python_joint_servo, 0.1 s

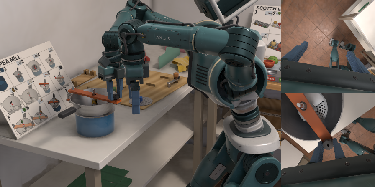R joints 114 20 -104 98 -69 82 133, 427 -35 1025, 0 0 -100, -86 -52 0, 27. L joints -20 127 37 108 127 -90 37, 382 303 1136, 0 0 -100, 0 -100 0, 110. Torso joints 379. Base. Camera 468 1555 1658, -8 -93 -37, -100 9 -3
right.servo_j([1.983, 0.347, -1.818, 1.709, -1.201, 1.426, 2.315])
right.gripper.move(0.027)
left.servo_j([-0.344, 2.220, 0.647, 1.889, 2.211, -1.565, 0.639])
left.gripper.move(0.110)
torso.move(0.379)
base.move(0.000, 0.000, 0.000)

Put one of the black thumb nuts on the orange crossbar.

right.servo_j([2.022, 0.335, -1.872, 1.711, -1.168, 1.383, 2.684])
right.gripper.move(0.041)
left.servo_j([-0.346, 2.220, 0.646, 1.890, 2.210, -1.563, 0.639])
